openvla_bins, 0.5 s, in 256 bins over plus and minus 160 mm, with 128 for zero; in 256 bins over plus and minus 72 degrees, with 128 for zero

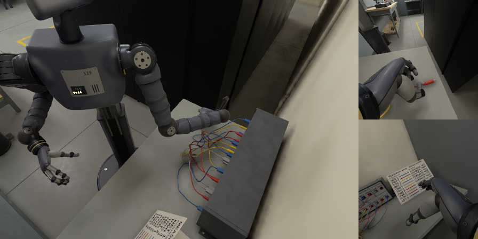R -433 188 784, 87 33 36, 8 63 -77, 96, tips 15 -12 123, 21 106 124, 4 106 125, -13 107 122, -28 104 102. L 177 -30 1246, 18 20 96, 91 34 -24, 11, tips 18 -28 106, 17 -65 108, 6 -43 74, -10 -40 66, -21 -39 59. Base. Camera 979, 3 -64 -77

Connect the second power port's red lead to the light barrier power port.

128 128 128 128 128 128 255 128 128 128 128 128 128 128 128 128 128 128 128 128 128 128 135 129 149 128 127 127 30 128 128 128 128 128 128 128 128 128 128 128 128 128 128 128 128 128 128
